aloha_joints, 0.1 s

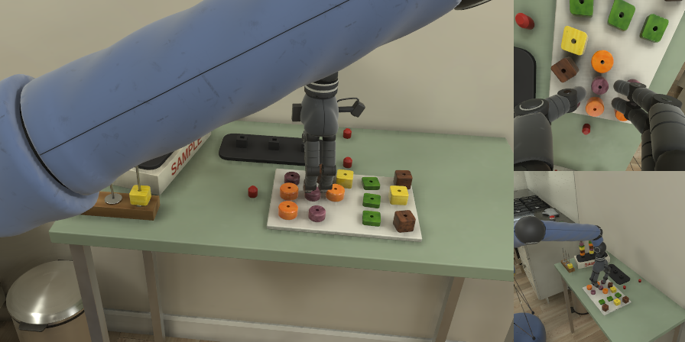R joints -16 117 0 109 -66 19 -68, 568 -675 64, -3 0 -100, -100 -8 3, 41, tips 0 -32 176, 15 31 178, -15 31 178. Torso joints 605. Base. Camera -336 -565 674, 83 0 -56, 1 -100 1
[-0.280, 2.044, -0.006, 1.909, -1.146, 0.332, -1.180, 0.27, 0.000, -0.032, 0.176, 0.015, 0.031, 0.178, -0.015, 0.031, 0.178, 0.605, 0.000, 0.000, 0.000]

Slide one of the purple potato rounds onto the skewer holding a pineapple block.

[-0.300, 2.038, -0.002, 1.909, -1.135, 0.317, -1.175, 0.26, 0.000, -0.032, 0.176, 0.015, 0.030, 0.178, -0.015, 0.030, 0.178, 0.605, 0.000, 0.000, 0.000]
